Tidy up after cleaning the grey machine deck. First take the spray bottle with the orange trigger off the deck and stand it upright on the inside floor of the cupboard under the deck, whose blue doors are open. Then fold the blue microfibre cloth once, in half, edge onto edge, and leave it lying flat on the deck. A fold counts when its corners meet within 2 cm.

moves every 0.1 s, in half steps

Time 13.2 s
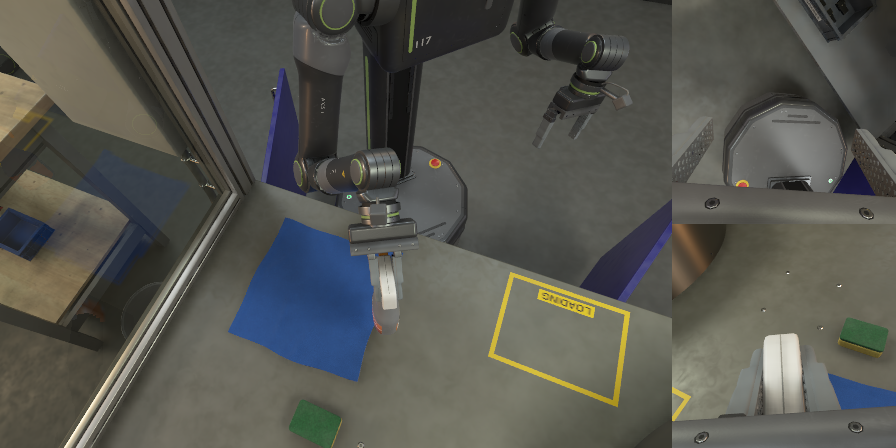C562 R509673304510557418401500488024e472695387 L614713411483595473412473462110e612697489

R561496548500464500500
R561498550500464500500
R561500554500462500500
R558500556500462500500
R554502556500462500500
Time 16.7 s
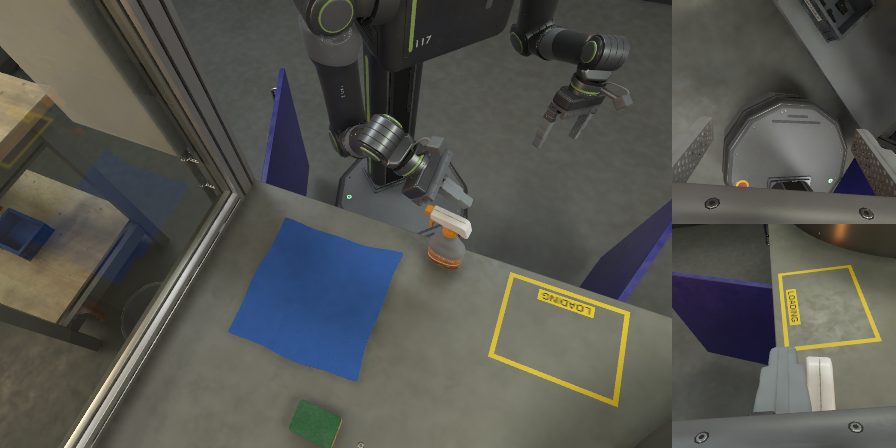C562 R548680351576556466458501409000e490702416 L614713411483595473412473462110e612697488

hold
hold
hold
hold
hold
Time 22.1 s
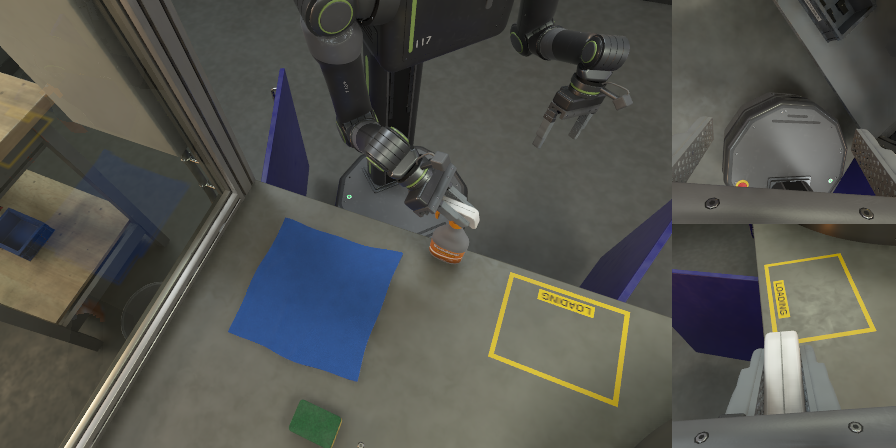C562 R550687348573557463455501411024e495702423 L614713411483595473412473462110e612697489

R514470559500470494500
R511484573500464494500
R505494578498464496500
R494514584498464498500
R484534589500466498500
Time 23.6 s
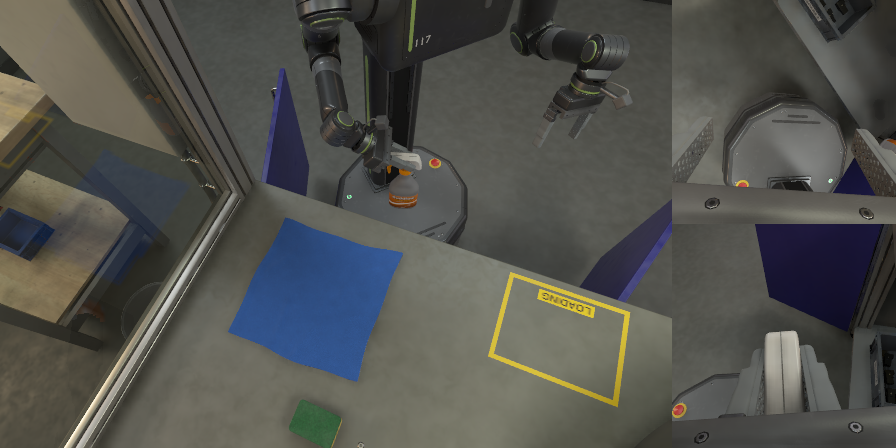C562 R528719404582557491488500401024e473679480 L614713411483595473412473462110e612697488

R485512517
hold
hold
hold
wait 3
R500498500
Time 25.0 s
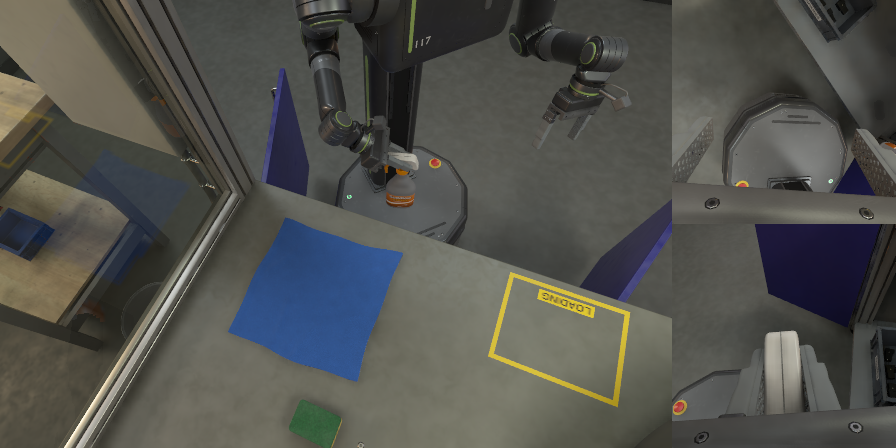C562 R527722406581557490488500401024e472678482 L614715411483595473412473462110e611698488

R498524500e500528500 L500526502e504528500
R498532500e500536500 L500536500e500536500
R498542500e500540500 L498544500e496542502
R498550502e500542500 L498550500e490542503
R498544502e500540500 L500546502e494540502
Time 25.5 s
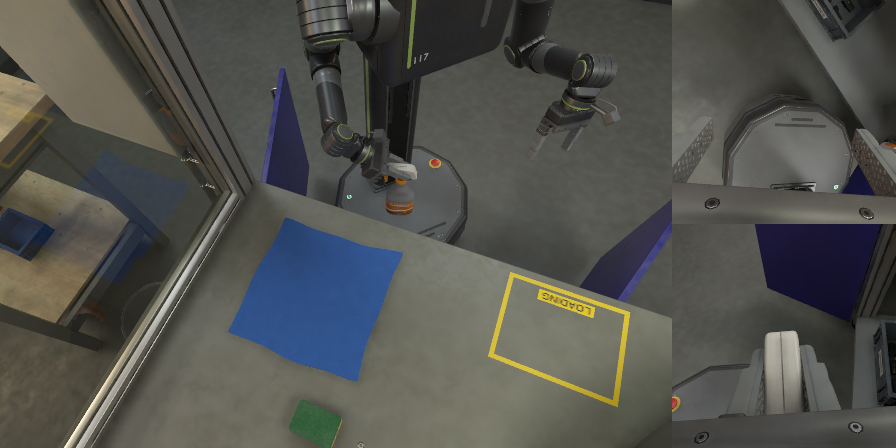C562 R527733406581557490487501401024e472688482 L614727411483595473412473462110e610708489

R498536500e500540500 L500538502e500540500
R498534500e500540500 L498536502e502540500
R500538500e500540500 L498540500e500542500
R498540500e500540500 L500542500e498542500
R498536500e500540500 L500538500e500540500
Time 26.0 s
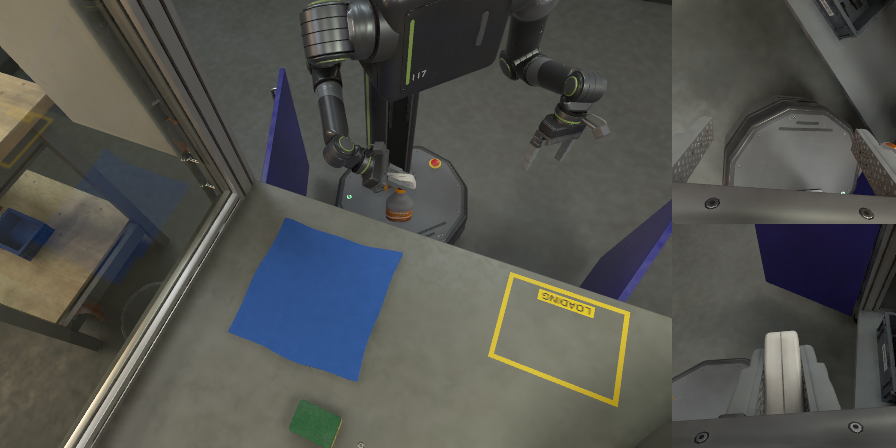C562 R527745405581557490487501401024e472699482 L614738411483595473412473462110e610719489

R498538502e500540500 L498538502e500540500
R498536502e500540502 L498538502e500542500
R498538500e500540500 L500540500e500542500
R498536500e500540500 L500538500e502540498
R498538500e500540500 L500540500e500540500
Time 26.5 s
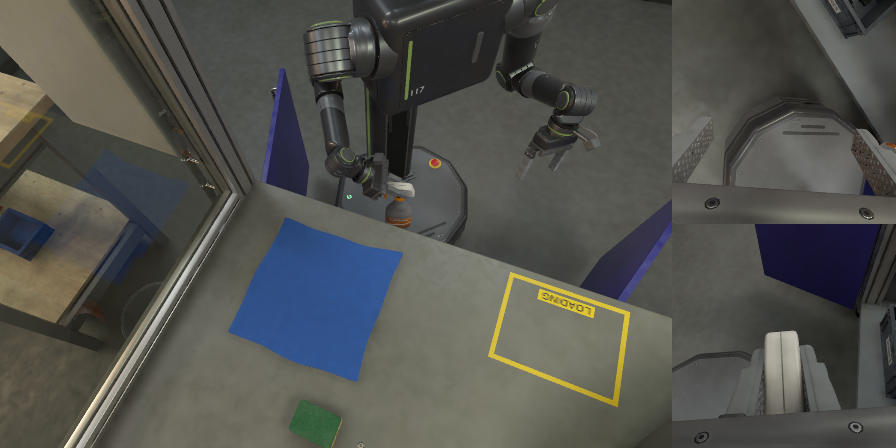C562 R527756405581557490487500401024e472710482 L614749411483595473412473462110e610730489

R498536502e500540502 L498538500e500540500
R500540502e500540500 L498542502e498542500
R500540500e500542500 L500542502e500542500
R498538500e500542500 L500538500e502542500
R498536500e498540500 L498538500e502542498
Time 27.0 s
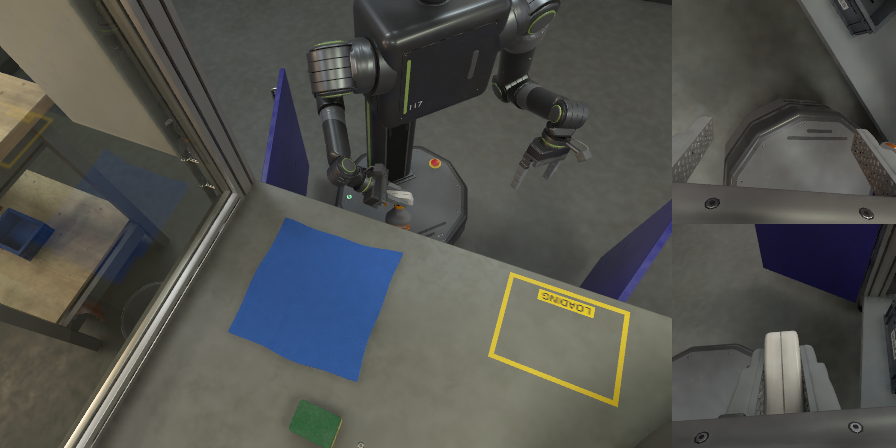C562 R527767406581557490487501401024e472722482 L614760411483595473412473462110e610741489

R498538502e500540500 L498542500e498542500
R498540500e500540500 L500542502e500542500
R498538500e500540500 L500538502e502540500
R498534500e500540500 L500536500e504540498
R498528502e500538502 L500530500e508540497
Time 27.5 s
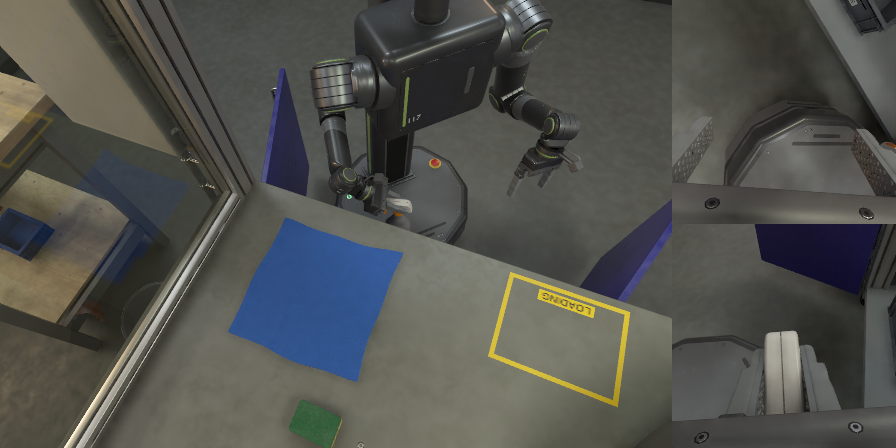C562 R527778405581557490487500401024e472733482 L614771411483595473412473462110e610753489

R498520502e500532502 L498520500e508532495
R500510500e502518500 L500510500e504518496
L500504500
hold
hold
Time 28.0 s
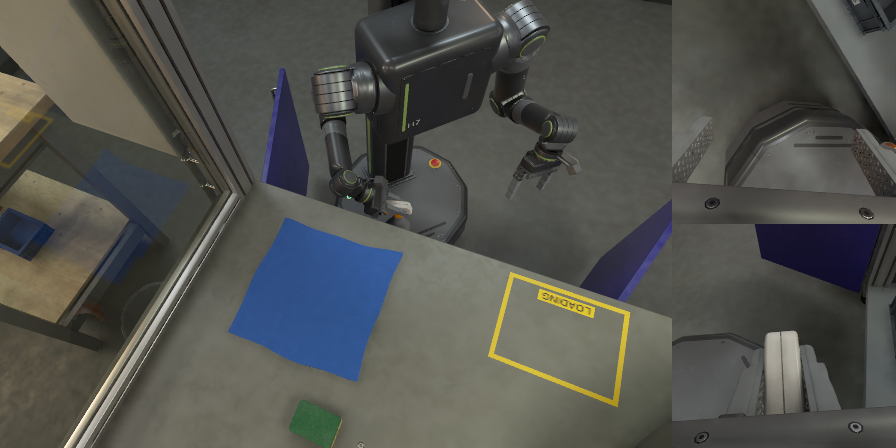C562 R528780405581557490487501401024e473737482 L614773411483595473412473462110e612757488

hold
R491522483500508500500
R484546463500514500500
R476564446498518500500
R468572436498520500500
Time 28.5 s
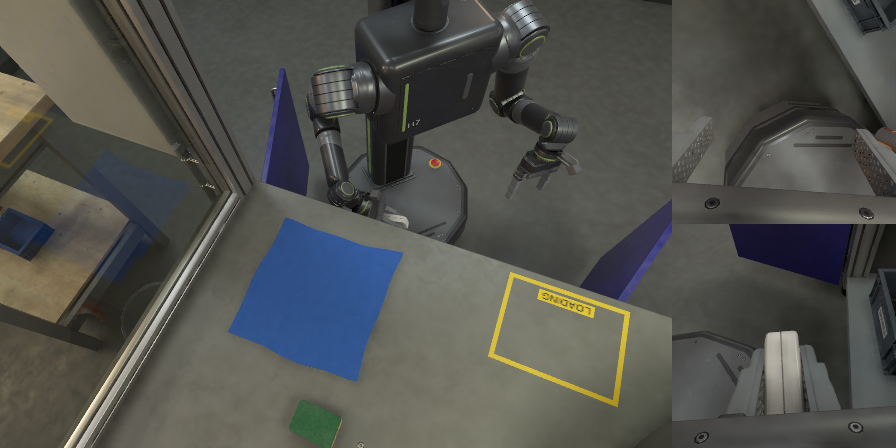C562 R524791396580556481477499403024e467741477 L614773411483595473412473462110e612757488

R463574427500520502500
R461572421500518502500
R461566417500516502500
R459564417502516502500
R457562417502516502500
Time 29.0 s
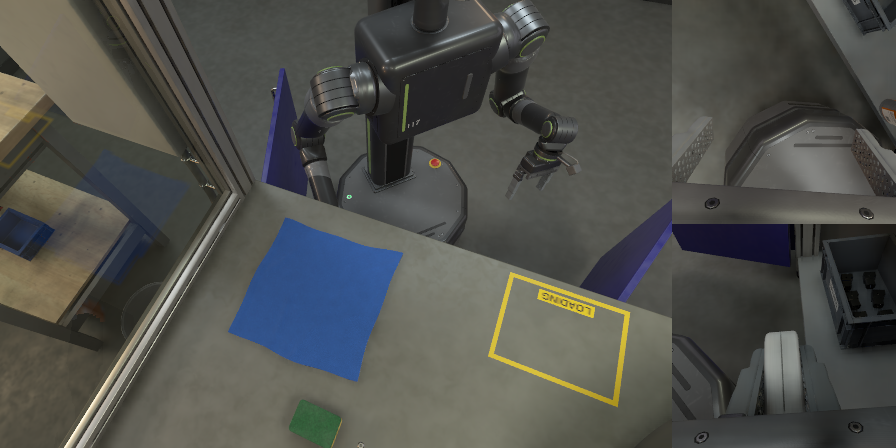C562 R514811374576557469462500408024e455749458 L614773411483595473412473462110e612757488

R457560417500516502500
R458558413500516502500
R458556411500516502500
R458552411500518502500
R458550413502520502500
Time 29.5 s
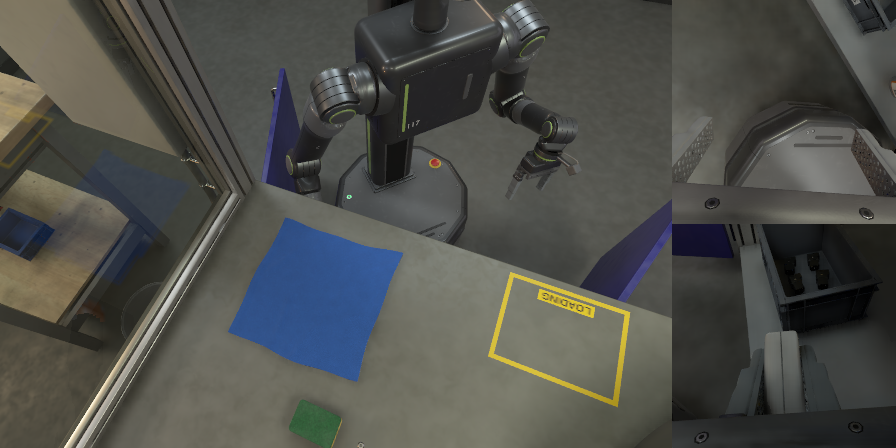C562 R502827350570557457448500415024e452755436 L614773411483595473412473462110e612757488

R465546425502518502500
R472542442500514502500
R484542469500508500500
R493538491
R500522502
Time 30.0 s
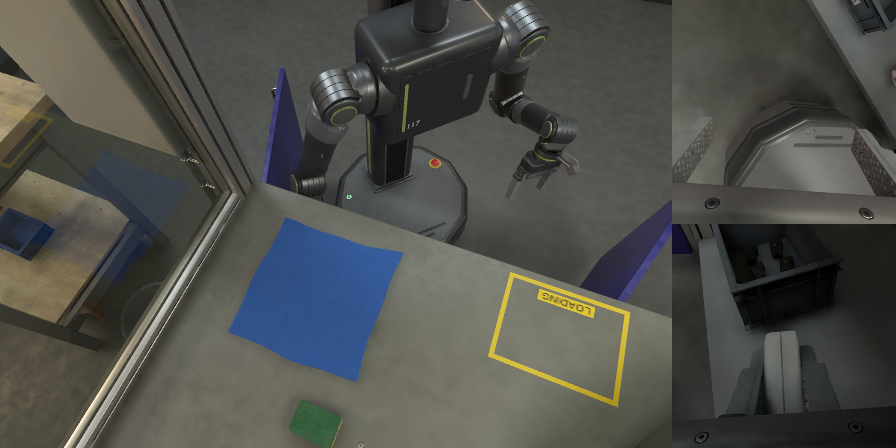C562 R497839339566557451440500420024e456758420 L614773411483595473412473462110e612757488

hold
hold
hold
R498498502
R498500502
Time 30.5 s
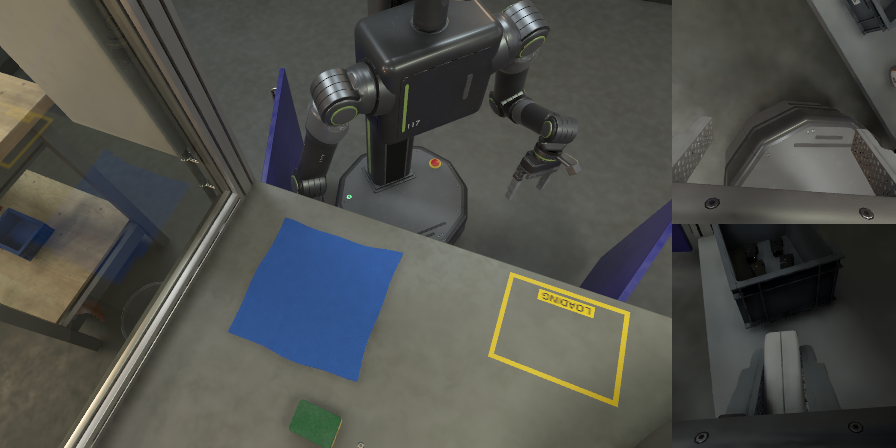C562 R497839339566557451441500420024e456758419 L614773411483595473412473462110e612757489

R500502500
R500502500
R500502502
R500496502
hold
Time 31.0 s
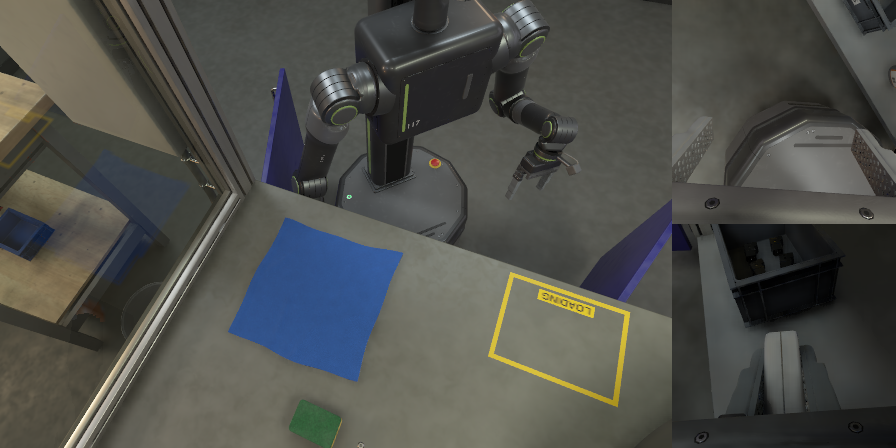C562 R497840339566557451441500420024e457758419 L614773411483595473412473462110e612757488

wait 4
R500496500500500500526
R500498500
hold
hold
hold
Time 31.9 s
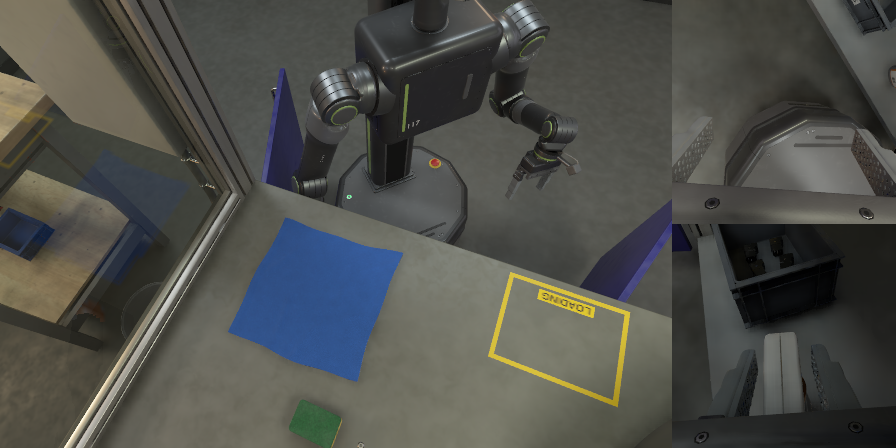C562 R498840339566557451441500420049e457758418 L614773411483595473412473462110e612757488

hold
hold
R493486508
R483464513
R475444518
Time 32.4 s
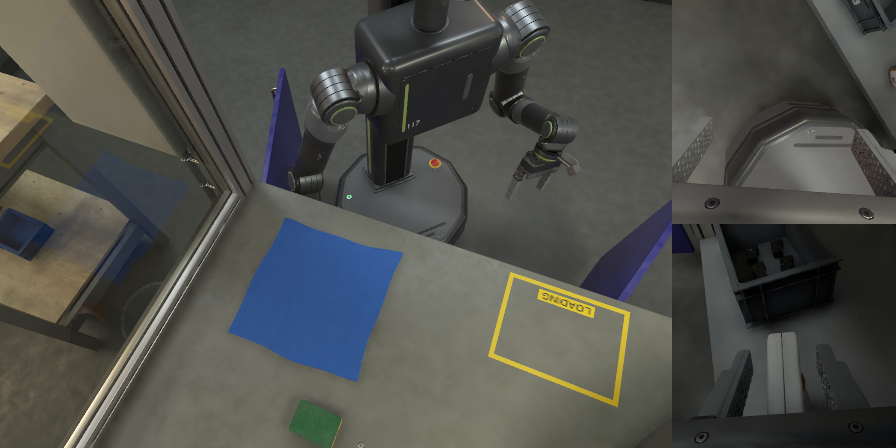C562 R495835341566558451441500420050e454757422 L614773411483595473412473462110e612757488

R470432522
R492436532500502498500
R527452546502504494500
R548460557505508488500
R552456566505510488500
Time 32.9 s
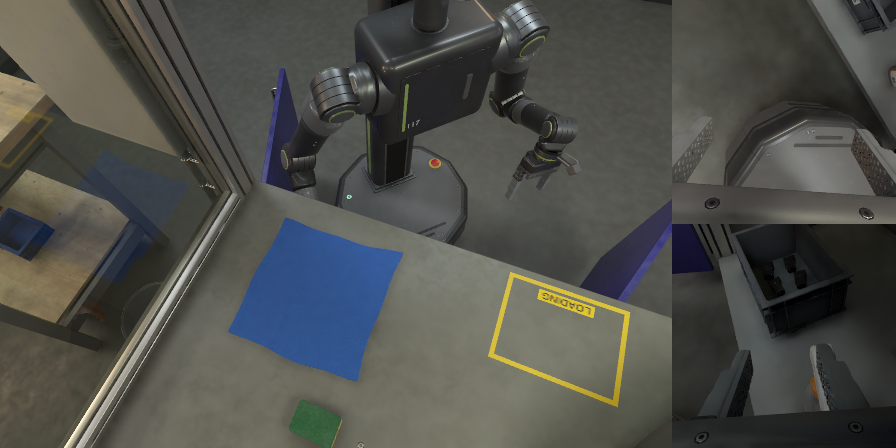C562 R499820353566556450437506422050e448753439 L614773411483595473412473462110e612757488

R549452573507510488500
R541454579513510489500
R533458582517510489500
R524460586519512491500
R518462589522512493500
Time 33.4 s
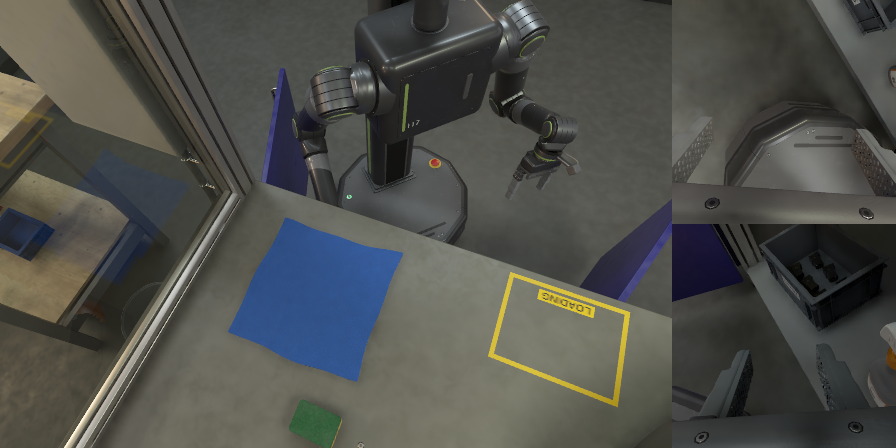C562 R509809375565557451430522432050e456747464 L614773411483595473412473462110e612757488

R516460591524512496500
R512462585524514498500
R507466579524514498500
R504472562522512497500
R501480544516508499500
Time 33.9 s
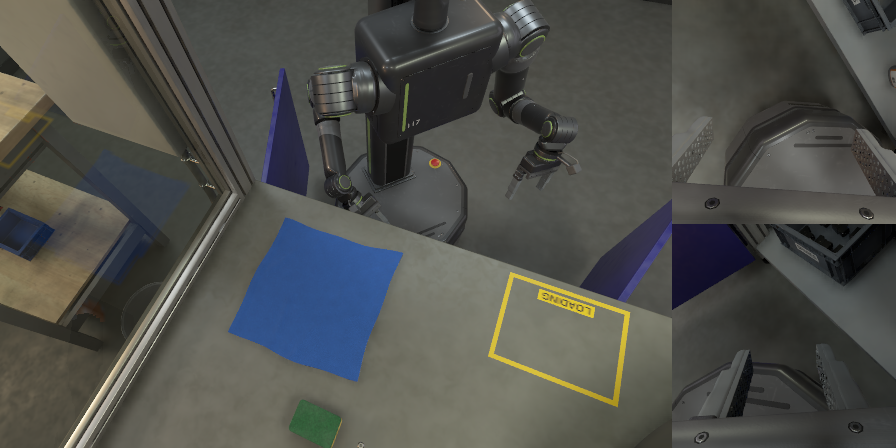C562 R511799396561566456423536448050e468734485 L614773411483595473412473462110e612757488

R500488524510504501500
R499496510
hold
hold
hold
R500496500 L500496500
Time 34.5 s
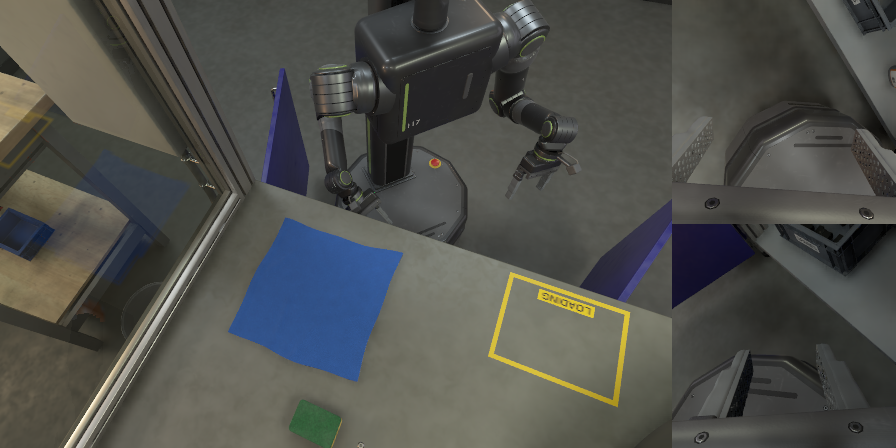C562 R511799398560568458422538450050e470732487 L614773411483595473412473462110e612757488

R500490500e502490500 L500490500e500490500
R500482500e502480500 L498482500e498480500
R500474500e500472500 L498474500e496472502
R500466500e500466500 L500466500e500466500
R498458500e500460502 L500456500e504460500
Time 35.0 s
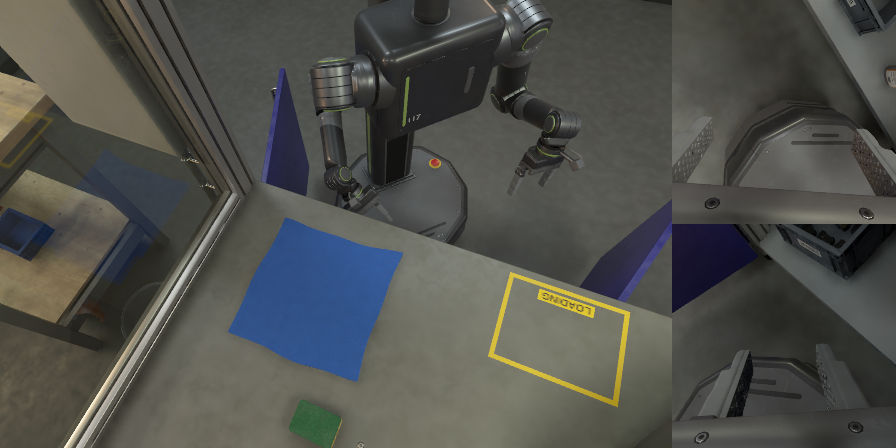C562 R511792398560568457422538450050e471726487 L614767411483595473412473462110e612751488

R498452500e500456502 L500450500e508458497
R500450500e502456502 L498450500e506458496
R500454500e502456502 L498452500e504458498
R498458500e500458500 L498456500e500458500
R498458500e500458500 L500458500e500458502
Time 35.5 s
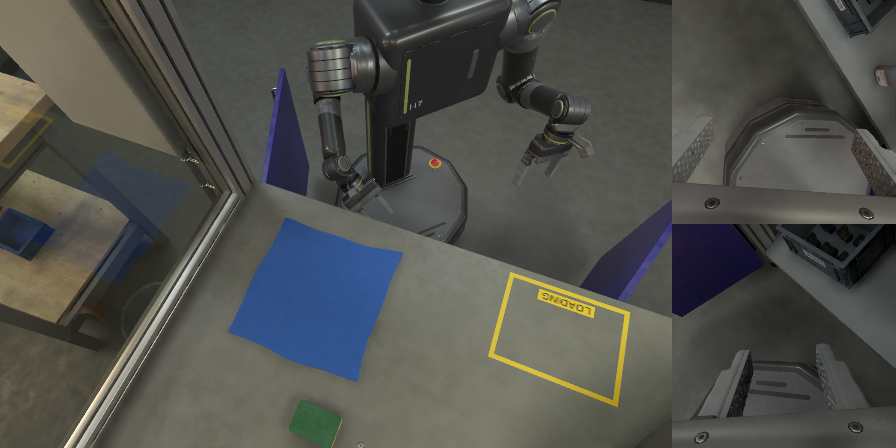C562 R511780398560568458422537450050e470714488 L614754411483595473412473462110e613740488

R500458500e500458500 L500460502e500458502
R500458500e502458500 L500458502e500458500
R500460500e500458500 L498460500e498460500
R498460500e500458500 L498458500e500460500
R498460500e500460500 L500460500e500460500
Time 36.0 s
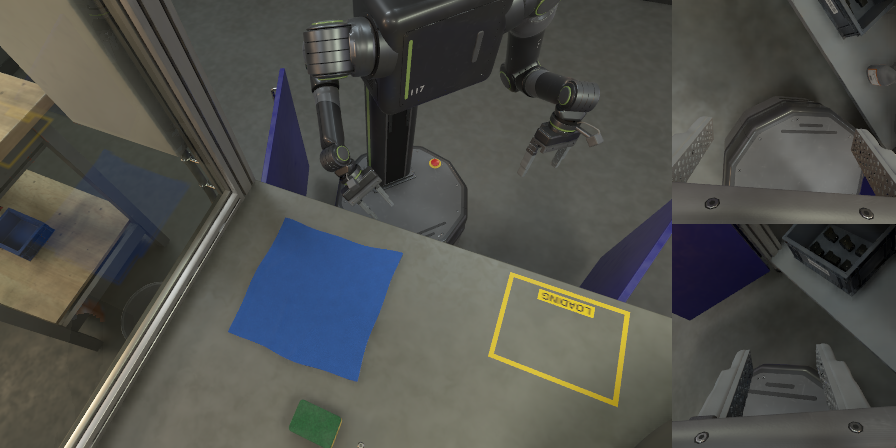C562 R511768398560568457422537450050e471703488 L614743411483595473412473462110e613728488

R500458500e500458500 L500458500e502460500
R500460500e502460500 L500460500e500460500
R500462500e500460500 L498462500e498460500
R500460500e500460500 L498460500e498460500
R498458500e500458500 L498456500e502458500
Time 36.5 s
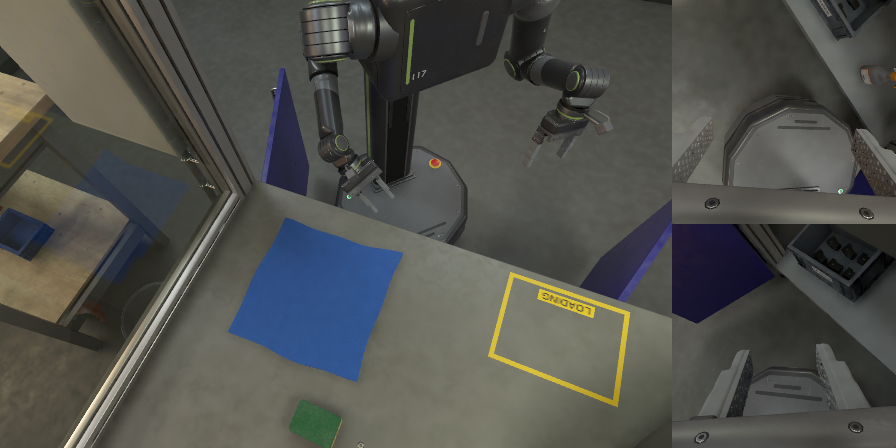C562 R511757398560568458422538450050e471692488 L614732411483595473412473462110e613717488

R498460500e500458500 L500458500e500458500
R500458500e500458500 L500458500e500458500
R500458500e502458500 L498458500e500458500
R498458500e500458502 L498456500e500460500
R498460500e500460500 L500460500e498460502
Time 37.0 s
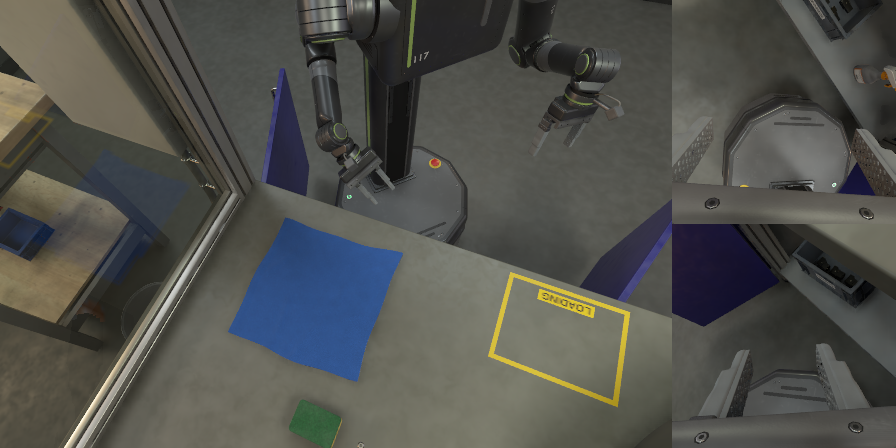C562 R511746398560568457422537450050e471680488 L614720411483595473412473462110e613706488

R500460500e500458500 L500460500e500458502
R500458500e502458500 L498458502e500458500
R498458500e500458500 L498458502e500460500
R498462500e500460500 L498462500e498460502
R500468500e500462498 L500468500e492460503
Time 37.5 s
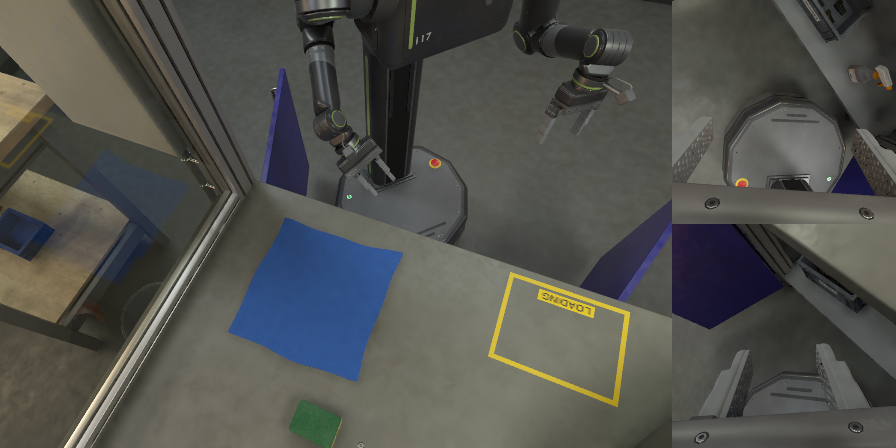C562 R511734398560568457422537450050e470669488 L614709411483595473412473462110e613694488

R500478500e500468498 L500476500e490466503
R498486500e500482498 L498486500e494482502
R498494500 L498494500
hold
hold
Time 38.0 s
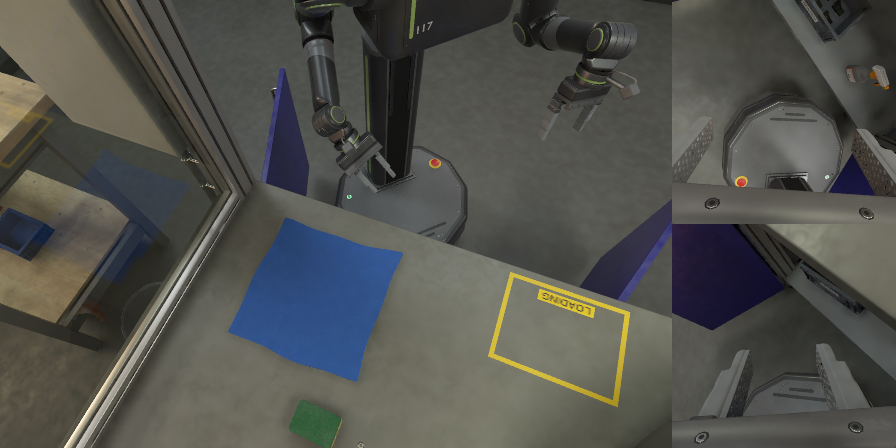C562 R511731398560568458422538450050e470665487 L614706411483595473412473462110e611690488

hold
R498492474500498500500
R496486446502496502497
R493482421506496504500
R490482407506496506500
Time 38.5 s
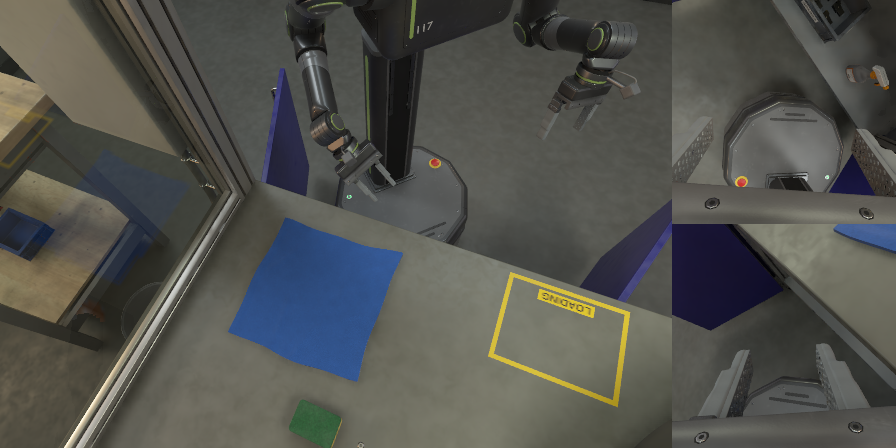C562 R510729388560569460423537449047e463672478 L614706411483595473412473462110e612690488

R485484399507498511500
R483490397511502515500
R479494396513506517500
R475500398513510517497
R471502402515514519500
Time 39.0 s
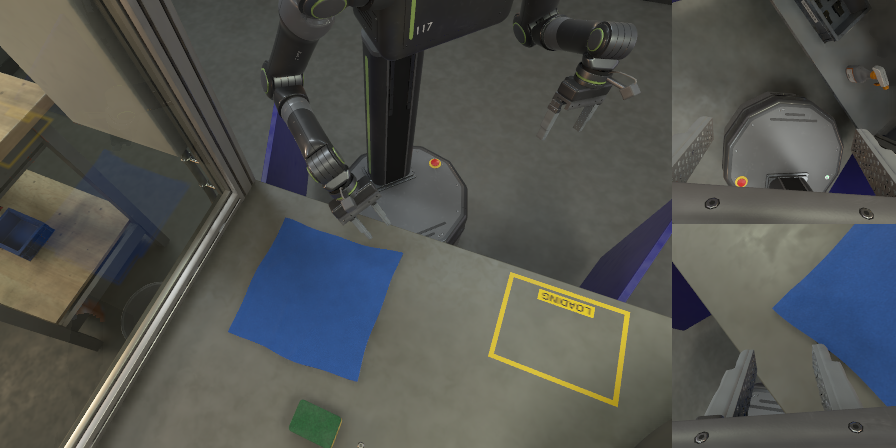C562 R505727359549580467417532455044e449684444 L614706411483595473412473462110e612690488

R466502404517514521500
R458504403517516521500
R452506407516518523500
R444504414519520521500
R435502417519522521496
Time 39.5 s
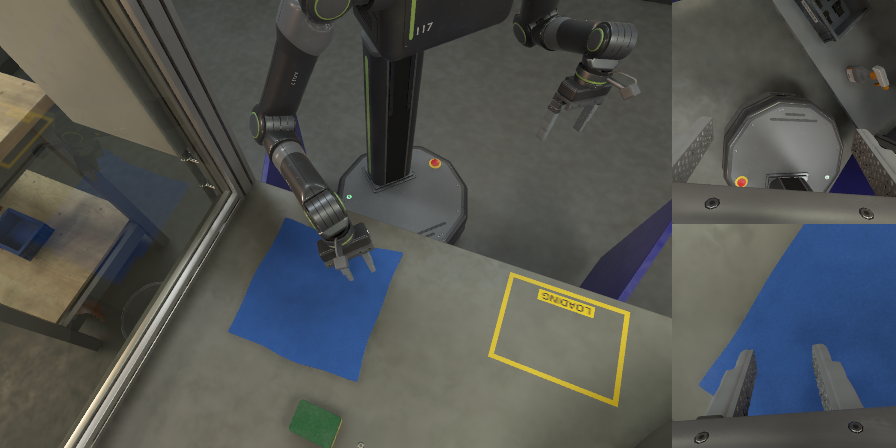C562 R493729333527593476406521474044e445685411 L614706411483595473412473462110e612690488

R427502425519522519500
R418500434519522515500
R412500442517522513500
R407498448515522513500
R405496456515522511500
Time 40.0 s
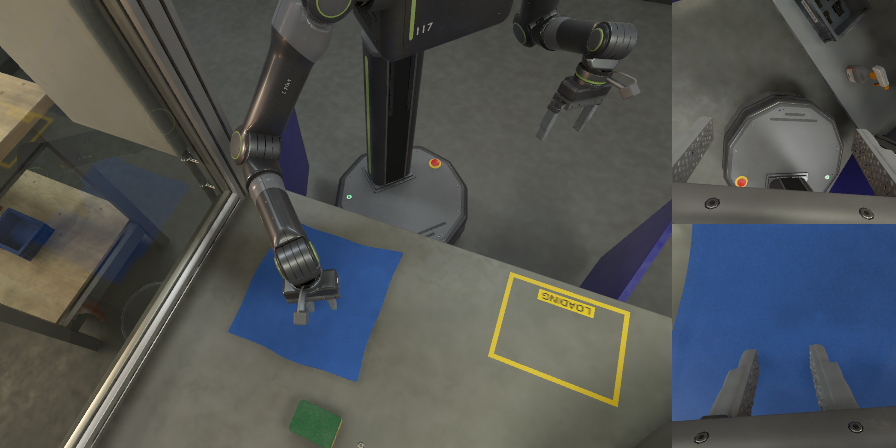C562 R470729314509599489400509497040e439676389 L614706411483595473412473462110e611690489

R402494461515524509500
R400492469513524509500
R399490475512522507500
R397488483508522505500
R397486489504524504500
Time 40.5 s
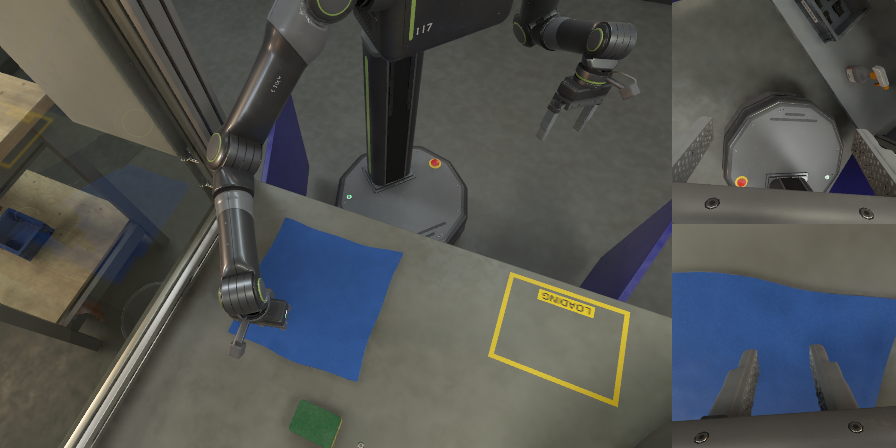C562 R442728306502600501402502520040e432664378 L614706411483595473412473462110e612690489

R400486497502522504500
R408484500500518504500
R428486501498514502500
R452488503498510502500
R476492504498506502500
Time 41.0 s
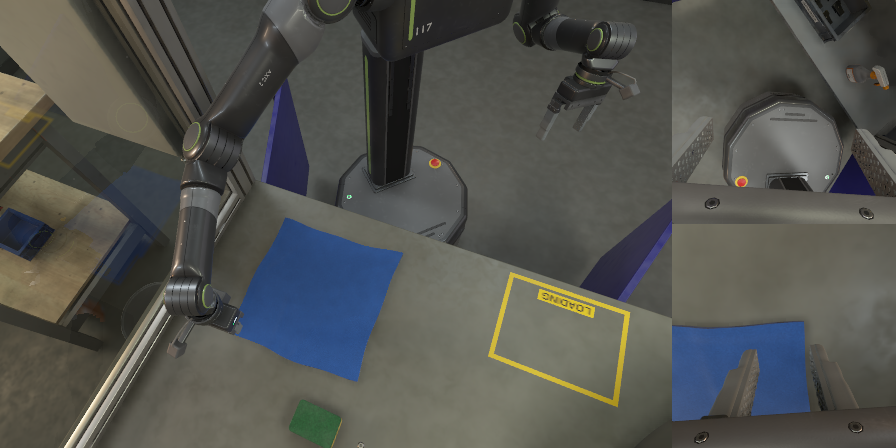C562 R421725305500600501406500535040e425656377 L614706411483595473412473462110e612690489

hold
R500498502
hold
R502502502
R504522506500498500500
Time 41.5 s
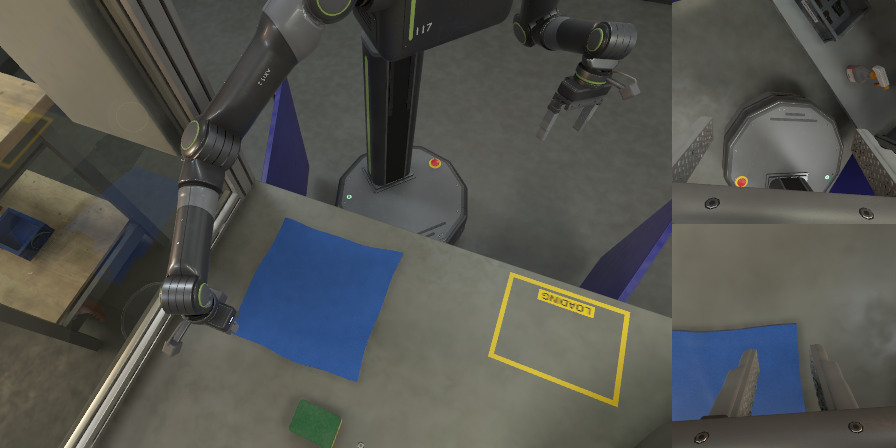C562 R419725305500600500407500536040e425656377 L614706411483595473412473462110e612690489

R503546512
R503554512500498500500
R503548510
R504540506498498500500
R502532504
